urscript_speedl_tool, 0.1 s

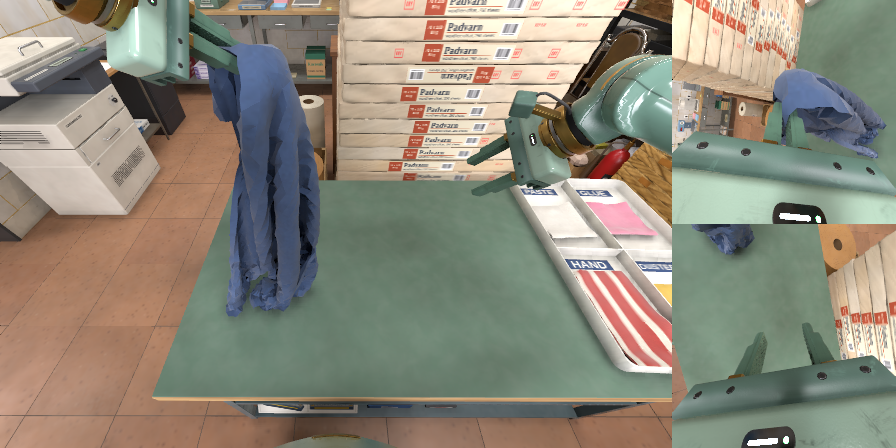R 252 302 389, -42 82 39, 0 -42 91, 50. L -119 109 366, 48 60 64, -6 75 -66, 7. Base. Head 0 48. Camera 1472, 0 74 67, 100 0 0

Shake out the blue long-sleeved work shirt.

speedl(in_tool([0.000, 0.000, 0.000, 0.00, 0.00, 0.00]), a=5) # right
rq_move(138) # right
speedl(in_tool([0.089, -0.189, -0.079, 0.42, 0.04, 0.11]), a=5) # left
rq_move(242) # left
set_base([0.000, 0.000, 0.00])
set_head([0.00, 0.00])
